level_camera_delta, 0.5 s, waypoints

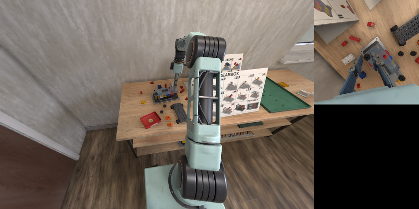R 143 502 671, 0 100 0, -17 0 -99, 33. Base. Head -8 48. Camera 604, 0 74 67, 100 0 0

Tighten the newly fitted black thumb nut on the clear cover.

R500500500500389500500 E501499
